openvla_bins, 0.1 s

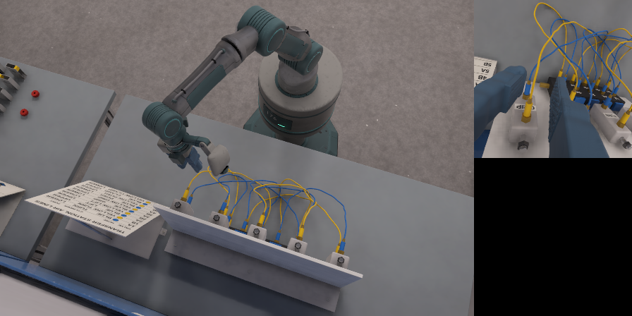R -120 23 1221, 25 46 85, 91 20 -37, 34. Base. Camera 1437, -5 -37 -93

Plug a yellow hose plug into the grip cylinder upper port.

138 114 127 130 125 129 95 128 128 128
